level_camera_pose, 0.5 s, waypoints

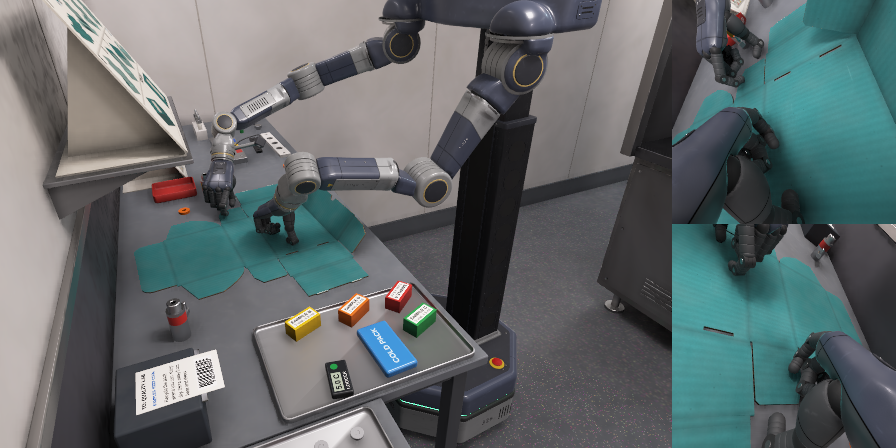R -310 570 1077, -1 100 -9, -2 -9 -100, 30, tips 16 16 107, 16 78 108, 6 44 74, -10 40 66, -22 39 60. L -155 571 929, -1 100 -1, 72 0 -69, 30, tips 15 -16 107, 16 -78 107, 6 -44 74, -10 -40 66, -21 -39 60. Base. Camera 570, -2 50 87, 100 4 0
R422643519499600491498491400030t500500500i500500500m500500500r500500500l500500500 L461643482499600499572500431030t500500500i500500500m500500500r500500500l500500500 B500500500

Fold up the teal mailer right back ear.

R424642515500599486498486401031t500499500 L462647483500600500572500430034t500502501i499498501l501500500
